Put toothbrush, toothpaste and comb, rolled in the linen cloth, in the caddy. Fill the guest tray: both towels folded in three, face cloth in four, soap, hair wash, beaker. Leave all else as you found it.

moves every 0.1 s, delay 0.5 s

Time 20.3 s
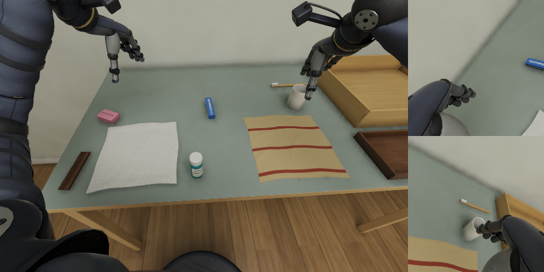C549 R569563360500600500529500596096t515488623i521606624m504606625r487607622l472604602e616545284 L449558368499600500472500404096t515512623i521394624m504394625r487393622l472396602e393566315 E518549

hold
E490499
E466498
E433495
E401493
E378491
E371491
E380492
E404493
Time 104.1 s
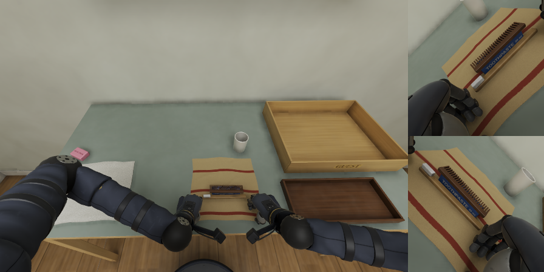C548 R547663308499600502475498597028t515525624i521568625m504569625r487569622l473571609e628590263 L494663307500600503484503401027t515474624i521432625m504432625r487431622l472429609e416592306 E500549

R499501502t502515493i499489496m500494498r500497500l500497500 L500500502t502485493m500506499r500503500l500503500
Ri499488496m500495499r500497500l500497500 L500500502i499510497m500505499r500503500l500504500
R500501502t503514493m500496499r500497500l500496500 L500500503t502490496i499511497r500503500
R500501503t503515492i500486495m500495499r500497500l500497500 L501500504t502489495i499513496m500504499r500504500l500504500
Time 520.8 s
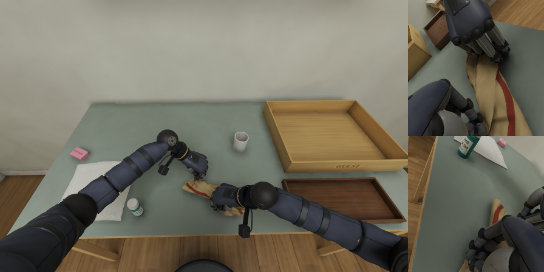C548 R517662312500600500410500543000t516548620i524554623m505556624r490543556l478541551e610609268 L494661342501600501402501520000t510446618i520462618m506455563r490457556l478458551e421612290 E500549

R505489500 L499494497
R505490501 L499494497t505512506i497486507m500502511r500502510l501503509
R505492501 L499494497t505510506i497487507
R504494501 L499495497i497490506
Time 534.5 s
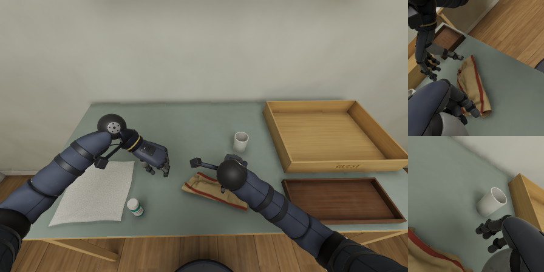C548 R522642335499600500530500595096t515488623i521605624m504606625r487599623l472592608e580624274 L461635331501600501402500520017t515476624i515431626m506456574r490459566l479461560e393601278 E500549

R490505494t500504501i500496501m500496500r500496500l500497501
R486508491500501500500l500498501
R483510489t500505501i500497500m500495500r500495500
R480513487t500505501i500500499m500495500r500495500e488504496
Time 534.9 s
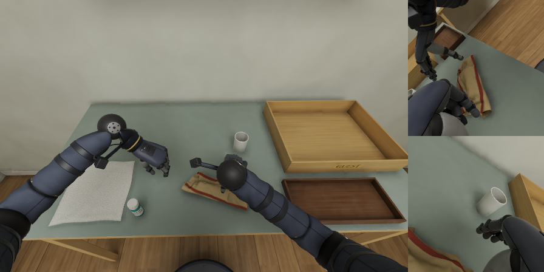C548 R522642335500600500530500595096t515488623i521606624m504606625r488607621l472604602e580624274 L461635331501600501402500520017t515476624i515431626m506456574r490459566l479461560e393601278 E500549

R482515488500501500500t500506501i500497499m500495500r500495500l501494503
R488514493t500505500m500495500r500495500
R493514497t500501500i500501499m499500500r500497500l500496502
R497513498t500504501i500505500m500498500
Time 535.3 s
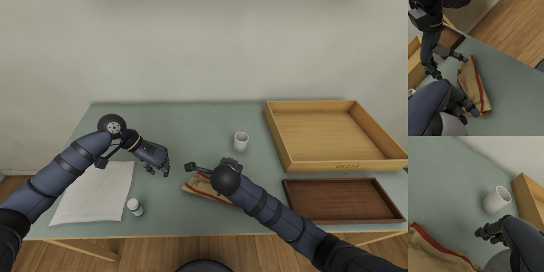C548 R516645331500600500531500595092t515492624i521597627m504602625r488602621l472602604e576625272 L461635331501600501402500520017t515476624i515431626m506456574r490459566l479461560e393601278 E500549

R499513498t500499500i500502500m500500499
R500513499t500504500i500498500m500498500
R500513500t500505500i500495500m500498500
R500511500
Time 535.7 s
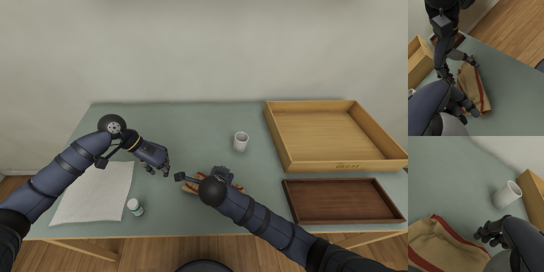C548 R511652328500600500532500595082t515498625i521595626m504596625r488596621l473596606e573627270 L461635331501600501402500520017t515476624i515431626m506456574r490459566l479461560e393601278 E500549

R500509500t500498499i500503499
R500506500t500498499i500504499r500495500l500496502
R500503500t500496499i500500499r500499500l500499500
Rm500501500
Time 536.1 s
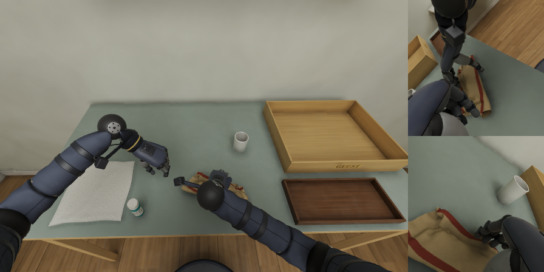C548 R510657327500600500532500595078t515502625i521595626m504595625r488596621l472596606e573628268 L461635331501600501402500520017t515476624i515431626m506456574r490459566l479461560e393601278 E500549

Rl500502499
hold
hold
Rt500502500i500498500m500497500r500498500l500501500
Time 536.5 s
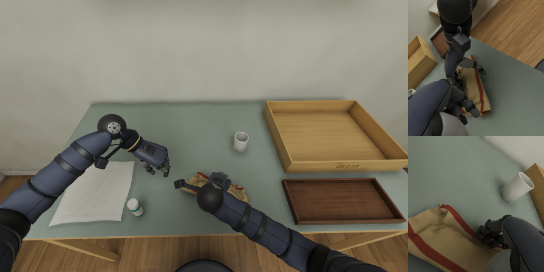C548 R510660327500600500532500595079t515501624i521596626m504594625r488593621l472594607e573628267 L461635331501600501402500520017t515476624i515431626m506456574r490459566l479461560e393601278 E500549

Rt500505500m500499500r500494500l500497501
R501500500t500503500i500498500m500498500r500498500l500498501
Rt500503500i500498500r500495500l500496501
R500500500t500507500i500495500m500497500r500496500l500497501
Rt500501500i500499500m500499500r500498500l500499500
Rt500505500i500497500m500498500r500497500l500498500
Rt500501500i500498500m500498500r500499500l500499500
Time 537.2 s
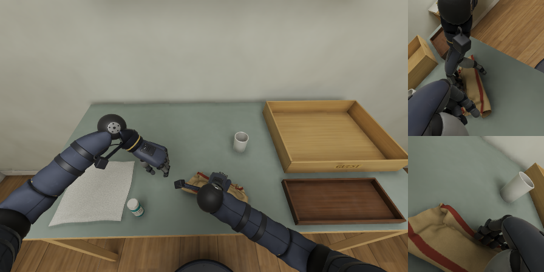C548 R510660327500600500532500595075t515503624i521592625m504593625r488591621l472592608e573628267 L461635331501600501402500520017t515476624i515431626m506456574r490459566l479461560e393601278 E500549

Rt500503500i500498500m500499500r500497500l500498500
Rt500507500i500496500m500498500r500497500l500498500
Rt500502500i500497500m500497500r500498500
R500500501i500497500m500495500
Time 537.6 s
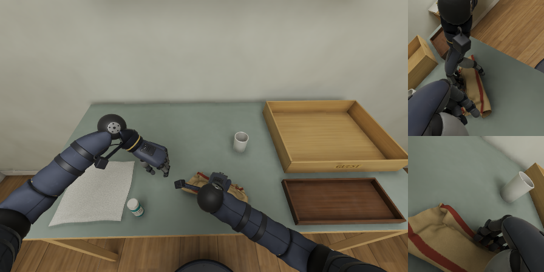C548 R510660327500600500532500595067t515508624i521589625m504591625r488587621l472588609e573628267 L461635331501600501402500520017t515476624i515431626m506456574r490459566l479461560e393601278 E500549

Rt500501500i500496500m500495500r500498500l500498500
Rm500495500
Rt500501500i500499500m500499500r499495500l500496500
Rt500506500i500498500m500499500r499495500l500496500
Rt500501500i500499500r500497500l500498500
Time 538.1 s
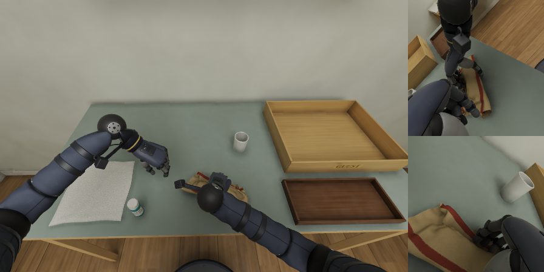C548 R510660327500600500532500595060t515511624i521584625m504587625r488584621l472586609e573628267 L461635331501600501402500520017t515476624i515431626m506456574r490459566l479461560e393601278 E500549

Rt500505500i500497500m500498500r500497500l500497500
R500501500i500495500m500495500
Rm500495500r500498500
Rm500495500
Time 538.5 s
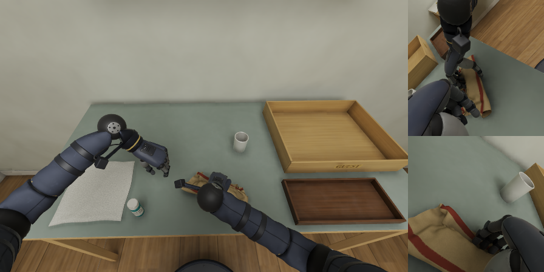C548 R510660327499600500532500595054t515513624i521582625m504583625r487579621l472581609e573628267 L461635331501600501402500520017t515476624i515431626m506456574r490459566l479461560e393601278 E500549

Rt500502500m500499500r500496500l500496500
R500500500t500507500i500497500m500499500
Rt500507499i500496500m500499500r500496500
Rt500507499m500498500l500498500
Rt500503500i500497500m500497500r500497500l500497500
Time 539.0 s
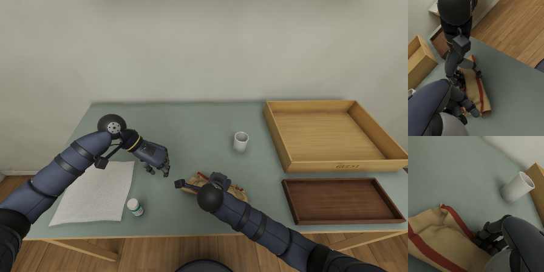C548 R510661328500600500532500595045t515518624i521576625m504579625r487577622l472578609e573628267 L461635331501600501402500520017t515476624i515431626m506456574r490459566l479461560e393601278 E500549

Rt500501500r500497500l500497500
Rr500497500l500497500
Ri500498500m500498500r500497500
Rl500498500
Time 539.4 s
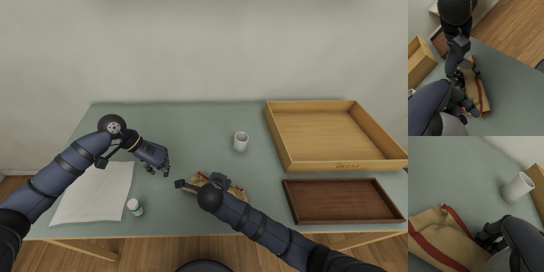C548 R510661328500600500532500595037t515523624i521574625m504577625r487573622l472575609e573628267 L461635331501600501402500520017t515476624i515431626m506456574r490459566l479461560e393601278 E500549

Rt499500500
hold
Rr500499500
hold
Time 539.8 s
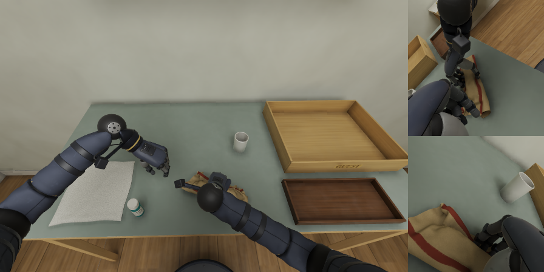C548 R510661328500600500532500595035t515524624i521572625m504575625r487570622l472571609e573628267 L461635331501600501402500520017t515476624i515431626m506456574r490459566l479461560e393601278 E500549

Rl500499500
Rr500499500
hold
hold
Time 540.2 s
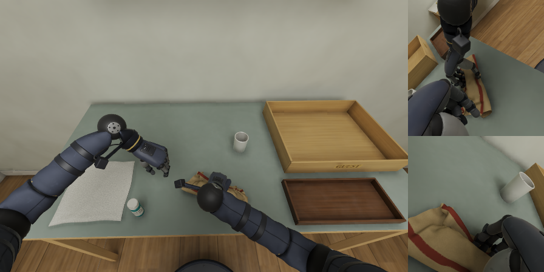C548 R510661328499600500532500595034t515524624i521571626m504574625r487568622l472570609e573628267 L461635331501600501402500520017t515476624i515431626m506456574r490459566l479461560e393601278 E500549

hold
hold
hold
hold
hold
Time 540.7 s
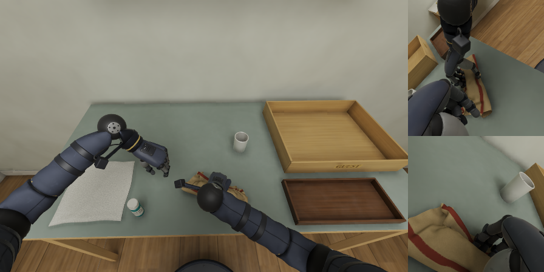C548 R510661328500600500532500595034t515524624i521571626m504574625r487568622l472569609e573628267 L461635331501600501402500520017t515476624i515431626m506456574r490459566l479461560e393601278 E500549

hold
hold
hold
hold
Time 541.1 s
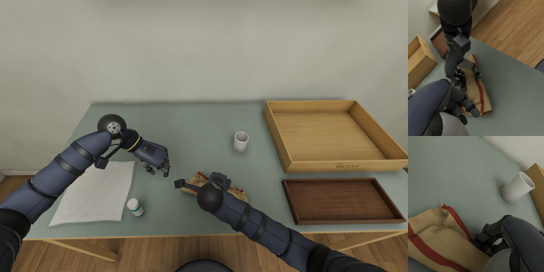C548 R510661328500600500532500595034t515524624i521571626m504574625r487568622l472569609e573628267 L461635331501600501402500520017t515476624i515431626m506456574r490459566l479461560e393601278 E500549

hold
hold
hold
hold
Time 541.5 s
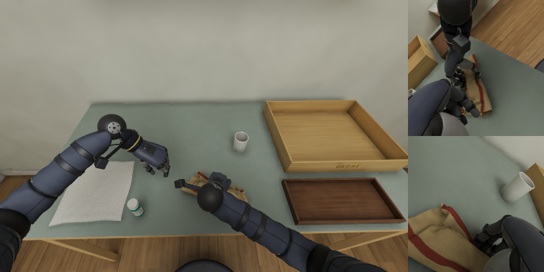C548 R510661328500600500532500595034t515524624i521571626m504574625r487568622l472569609e573628267 L461635331501600501402500520017t515476624i515431626m506456574r490459566l479461560e393601278 E500549

Rt500499500r500501500l500501500
Rt500498500i500501500r500504500l500505500
Rt500497500i500502500r500506500l501507500
Rt500499500i500501500m500499500r500503500l501504500
hold
Rt500502500i500498500m500497500r500498500l500498500
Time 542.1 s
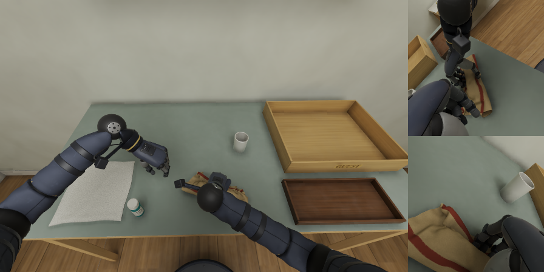C548 R510660328500600500532500595034t515523624i521571626m504573625r487568622l472569609e573628267 L461635331501600501402500520017t515476624i515431626m506456574r490459566l479461560e393601278 E500549

Rt501504500i500497500m500499500r500494500l500494500
Rt501508499i500496499m500499500
Ri500496499m500499500l500496500
Rt500506499i500496499r500497499l500498500
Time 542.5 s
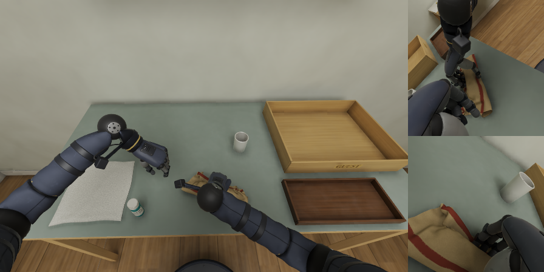C548 R510661328500600500532500595036t515521624i521573626m504573625r487573622l473575609e573628267 L461635331501600501402500520017t515476624i515431626m506456574r490459566l479461560e393601278 E500549

Rt500505499m500499500l500498500
Rm500499500
Rt500505499
Rm500499500
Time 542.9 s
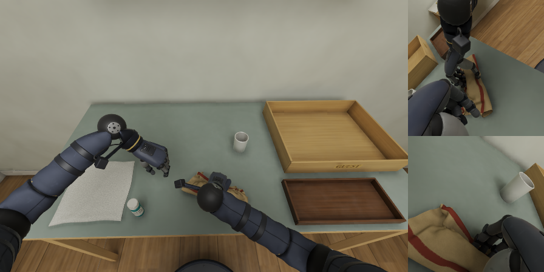C548 R510660328500600500532500595030t515526624i521569625m504571625r487568622l473569609e573628267 L461635331501600501402500520017t515476624i515431626m506456574r490459566l479461560e393601278 E500549

Ri500497500r500497500
Rl500499500
Rt500506499
Rm500499500
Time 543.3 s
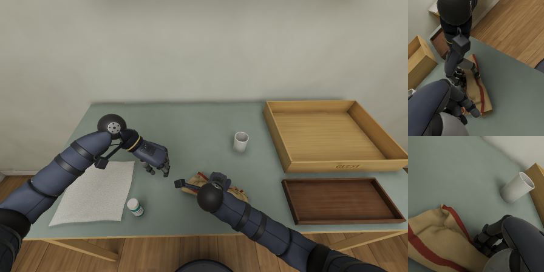C548 R510660328499600500532500595028t515526624i521568625m504569625r487567622l473567609e573628267 L461635331501600501402500520017t515476624i515431626m506456574r490459566l479461560e393601278 E500549

Ri500497499
Ri500496499r501497499l500499500
R500500500m500499500
R500499500
R500496500
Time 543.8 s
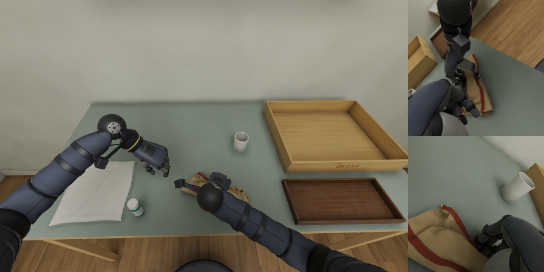C548 R510660328499600500532500595028t515526624i521568625m504569625r487567622l472566609e573628267 L461635331501600501402500520017t515476624i515431626m506456574r490459566l479461560e393601278 E500549

R500493500t500507499
R500491500
R501489500e500498506
R501487500m500499500r500497500e500498507
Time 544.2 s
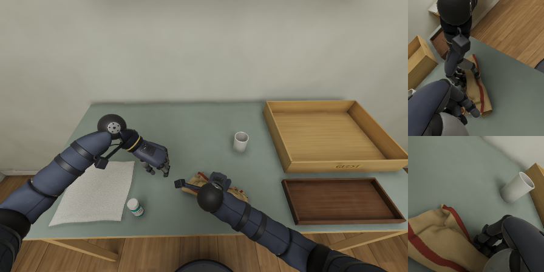C548 R510660328500600500532500595028t515526624i521568625m504568625r488566622l472566609e573628267 L461635331501600501402500520017t515476624i515431626m506456574r490459566l479461560e393601278 E500549

R501487500e499498506
R500487500l500499500
R500487500
R500488500
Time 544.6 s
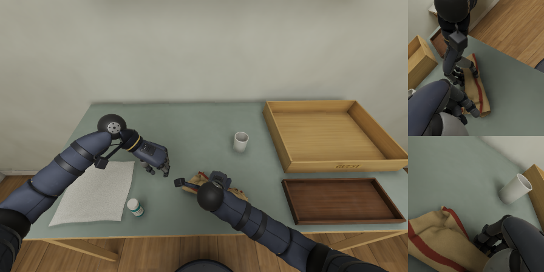C548 R510657327499600500532500595027t515526624i521568625m504568625r488566622l472565609e573627269 L461635331501600501402500520017t515476624i515431626m506456574r490459566l479461560e393601278 E500549

R500490500
R500492500
R500493500t500506499
R500495500
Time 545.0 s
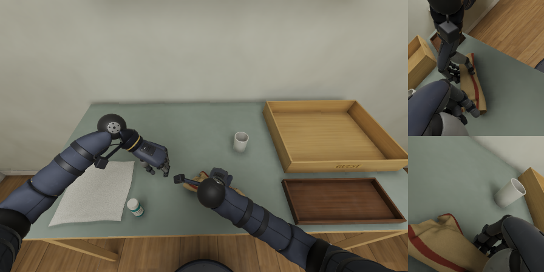C548 R511652328500600500532500595027t515526624i521568625m504568625r488565622l472565609e573627271 L461635331501600501402500520017t515476624i515431626m506456574r490459566l479461560e393601278 E500549

hold
hold
Rt500505499i500496500
hold
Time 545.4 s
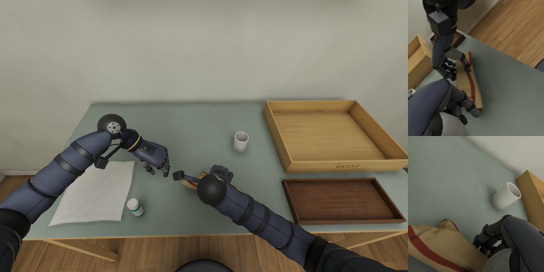C548 R511648328499600500532500595027t515526624i521569625m504567625r488564622l472565609e572626272 L461635331501600501402500520017t515476624i515431626m506456574r490459566l479461560e393601278 E500549

Rt500504499r500498499
Rl500499500
hold
Rt500503499i500497499r500498500
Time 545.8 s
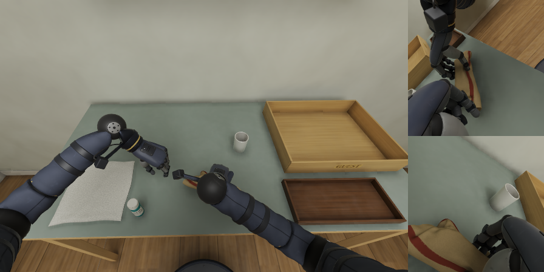C548 R511647328500600500532500595027t515526624i521568625m504567625r488564622l472565609e572626272 L461635331501600501402500520017t515476624i515431626m506456574r490459566l479461560e393601278 E500549

Rt500503500
hold
hold
hold
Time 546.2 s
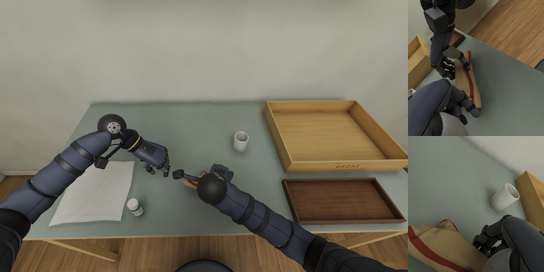C548 R511647328500600500532500595027t515526624i521568626m504567625r488564622l472564609e572626272 L461635331501600501402500520017t515476624i515431626m506456574r490459566l479461560e393601278 E500549

hold
hold
hold
hold
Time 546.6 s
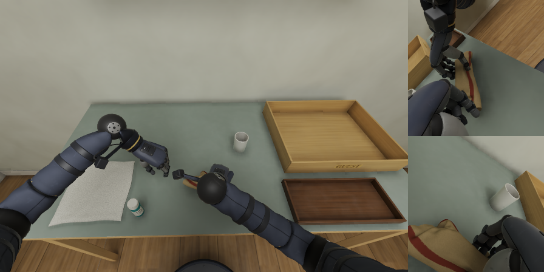C548 R511647328499600500532500595028t515525625i521567625m504567625r487563622l472564609e572626272 L461635331501600501402500520017t515476624i515431626m506456574r490459566l479461560e393601278 E500549

Rt500503499
hold
hold
hold
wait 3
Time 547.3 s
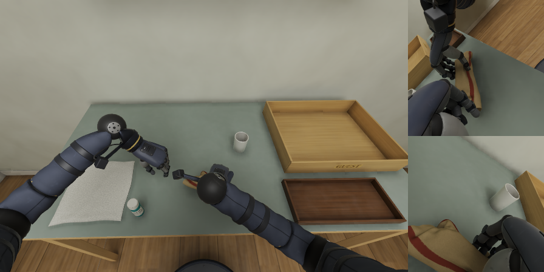C548 R511647328500600500532500595028t515525625i521568625m504567625r487563622l472564609e572626272 L461635331501600501402500520017t515476624i515431626m506456574r490459566l479461560e393601278 E500549

hold
hold
hold
hold
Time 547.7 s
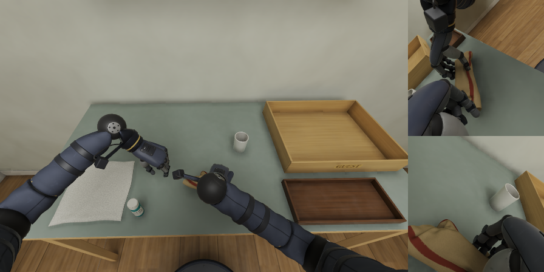C548 R511647328500600500532500595028t515525625i521567625m504567625r487563622l472564609e572626272 L461635331501600501402500520017t515476624i515431626m506456574r490459566l479461560e393601278 E500549

hold
hold
hold
hold
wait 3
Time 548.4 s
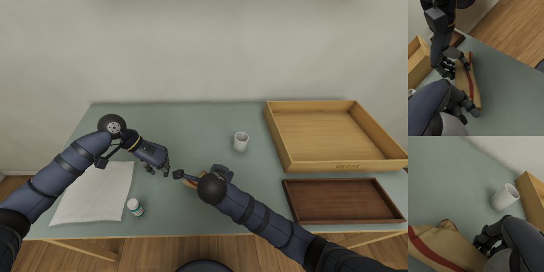C548 R511647328500600500532500595028t515525625i521567625m504567625r487563622l472564609e572626272 L461635331501600501402500520017t515476624i515431626m506456574r490459566l479461560e393601278 E500549

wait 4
R503496500
R506492499t500507499i500496500m500499500
R511487499500499500500t500509498i500495499
R515483498500498500500t500509498m500498500 L500500499
R518484498500497500500
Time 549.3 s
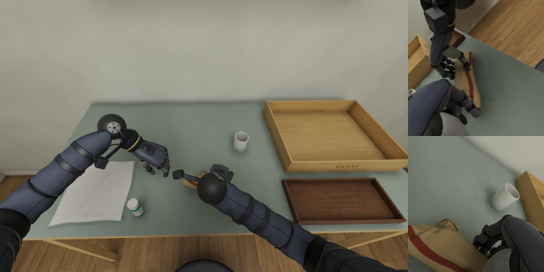C548 R511647328500600500532500595028t515525625i521567625m504567625r487562622l472564609e572626272 L461635331501600501402500520017t515476624i515431626m506456574r490459566l479461560e393601278 E500549

R521487498
R523491497500498499500e523494498
R525495497500497499500t501509498
R526497497500496500500
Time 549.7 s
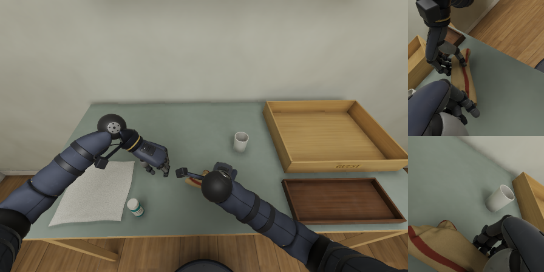C548 R515642327499600500531500595027t515526624i521568626m504566625r487563622l472564609e575626272 L461635331501600501402501520017t515476624i515431626m506456574r490459566l479461560e393601278 E500549

R528498496499497500500
R529498496499497500500
R530498496500497500500 L500500500
R531498495500497500500
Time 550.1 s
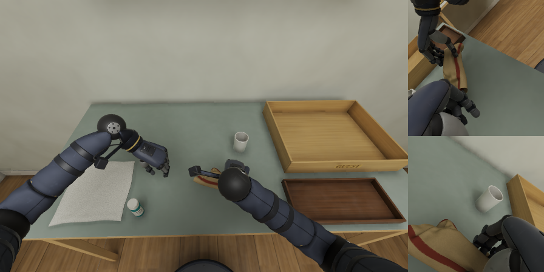C548 R525638327500600500527500596026t515526624i521568626m504566625r487563622l472564609e585623271 L461635331501600501402501520017t515476624i515431626m506456574r490459566l479461560e393601278 E500549

R532498495500497500500e535483483
R532499495500498500500e535480482
R532499495500498500500e534477481
R531498495500497500500
